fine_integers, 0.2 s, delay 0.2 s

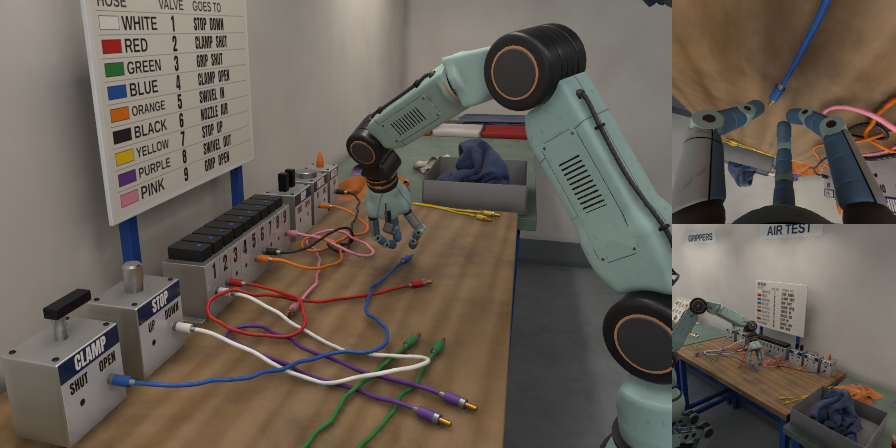R 399 -363 50, -11 -45 -89, 96 -29 3, 21, tips 0 -34 146, 10 6 146, -8 5 147. Base. Camera 175 803 461, 28 -91 -30, -96 -29 -1
39903,-36312,5044,22461,16446,-5190,2069,0,-3373,14644,1009,589,14632,-831,484,14667,0,0,0

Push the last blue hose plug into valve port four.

39611,-36480,2407,22150,16653,-5155,2051,0,-3396,14649,1065,548,14631,-874,555,14737,6,1,-2
